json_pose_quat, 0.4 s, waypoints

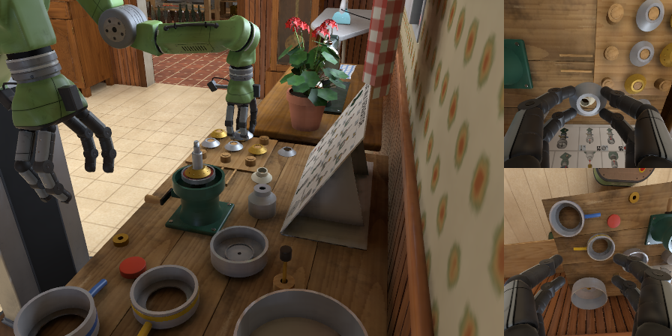R 475 -267 272, 18 1 -98, -6 100 0, 72, tips 18 -44 147, 18 44 147, -18 44 147, -18 -44 147. L 471 279 127, 1 1 -100, -15 99 1, 34, tips 19 25 146, 18 -25 146, -18 -25 146, -18 25 146. Base. Camera 924 -623 574, -37 79 -48, 90 43 1
{"right": {"position": [0.475, -0.267, 0.272], "rotation": [0.088, -0.031, 0.996, 0.003], "gripper": 0.072, "thumb": [0.018, -0.044, 0.147], "index": [0.018, 0.044, 0.147], "middle": [-0.018, 0.044, 0.147], "ring": [-0.018, -0.044, 0.147]}, "left": {"position": [0.471, 0.279, 0.127], "rotation": [0.005, -0.075, 0.997, 0.005], "gripper": 0.034, "thumb": [0.019, 0.025, 0.146], "index": [0.018, -0.025, 0.146], "middle": [-0.018, -0.025, 0.146], "ring": [-0.018, 0.025, 0.146]}, "base": [0.000, 0.000, 0.000]}

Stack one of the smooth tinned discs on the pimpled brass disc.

{"left": {"position": [0.473, 0.158, 0.223], "rotation": [0.000, -0.074, 0.997, 0.001], "gripper": 0.019, "thumb": [0.018, 0.022, 0.145], "index": [0.018, -0.021, 0.145], "middle": [-0.018, -0.020, 0.144], "ring": [-0.018, 0.020, 0.145]}}
